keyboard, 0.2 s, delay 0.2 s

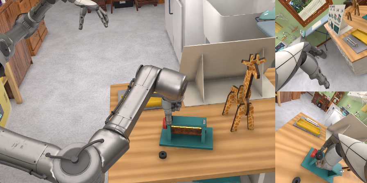R 57 646 801, -3 100 0, 17 1 99, 21, tips 14 25 134, 16 77 135, 7 47 80, -11 43 71. L -256 492 1343, 0 100 0, -98 0 -17, 104, tips 9 10 133, 25 -112 135, 6 -113 135, -11 -113 131. Camera 758, -5 55 83, 100 8 0

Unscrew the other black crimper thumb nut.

R> f1 w1 e14 x1
